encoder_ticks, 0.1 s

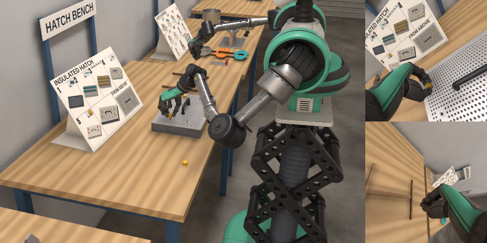R joints 57 74 -63 104 33 -82 59, 490 -478 137, -14 -35 -93, 85 -53 7, 0, tips 15 48 122, 24 51 126, 5 46 123, -10 43 56, -22 42 51. L joints 40 23 -56 107 12 -88 58, 481 24 72, 0 0 -100, -100 -1 0, 10, tips 15 -34 124, 24 -59 125, 7 -59 125, -10 -43 56, -22 -42 51. Torso joints 305. Base. Camera 61 1415 831, 22 -85 -48, -96 -26 1
2702,2892,1329,3232,2422,1114,2720,0,15,48,122,24,51,126,5,46,123,-10,43,56,-22,42,51,2506,2306,1411,3266,2185,1047,2707,10,15,-34,124,24,-59,125,7,-59,125,-10,-43,56,-22,-42,51,305,0,0,2048

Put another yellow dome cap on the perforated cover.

2702,2892,1329,3232,2422,1114,2720,0,18,72,109,19,35,118,5,36,117,-10,43,56,-21,42,52,2501,2308,1409,3264,2182,1054,2709,0,16,-44,121,23,-55,124,6,-53,122,-10,-44,56,-21,-41,52,305,0,0,2048
